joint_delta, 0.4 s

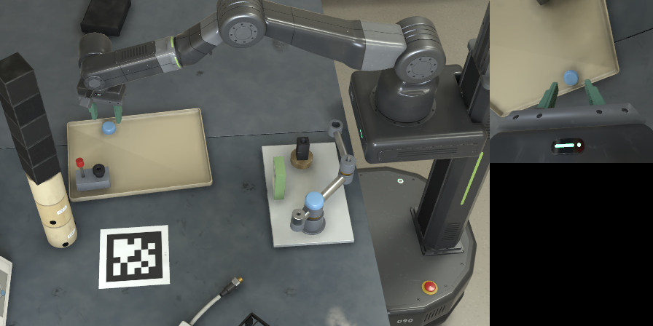R joints 0 79 26 0 75 -74, 810 -67 817, 0 0 -100, 96 -27 0, 52. Torso joints 472. Base. Camera 616 1306 2353, -7 -61 -79, -99 10 1

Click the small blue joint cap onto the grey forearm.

R500527496500477501500 B500500500
